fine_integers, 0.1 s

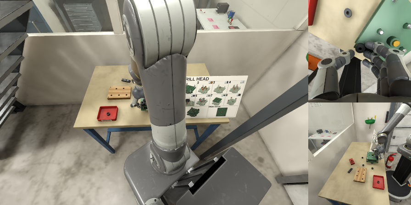R 406 -99 125, -1 0 -100, -6 -100 0, 24, tips 0 -26 175, 30 23 176, 0 21 177, -30 21 176. Base. Head -36 55. Camera -10 115 795, 47 -34 -82, -59 -81 0
40641,-9941,12463,-31389,897,231,2363,0,-2626,17501,3034,2315,17604,0,2067,17710,-3034,2052,17608,0,0,0,-6296,9600

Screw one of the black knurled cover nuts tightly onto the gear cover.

42270,-10121,12218,-30751,-6447,24,2786,0,-2611,17506,3034,1975,17606,0,2516,17725,-3034,2158,17605,179,0,2,-6291,9598
